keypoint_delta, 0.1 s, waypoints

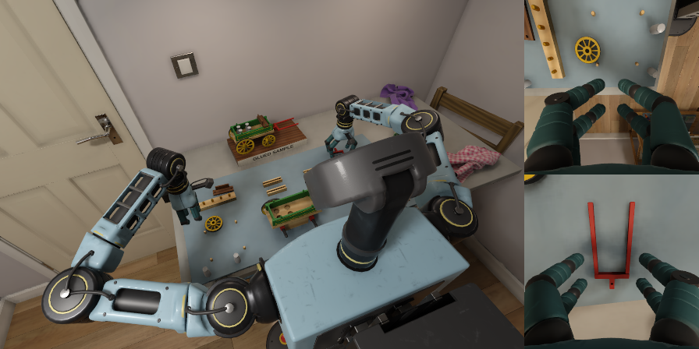R 269 788 834, 0 100 0, -98 0 -19, 66, tips 19 -41 131, 19 41 131, -19 41 131, -19 -42 131. L -264 644 439, 0 100 0, 31 0 -95, 15, tips 19 15 131, 19 -16 131, -19 -16 131, -19 16 131. Base. Camera 1629, -6 74 67, 100 8 0

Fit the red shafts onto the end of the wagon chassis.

R498517503506500501497500499t500500500i500501500m500500500r500500501 L500500500t500501500m500500500r500500500 B501499500
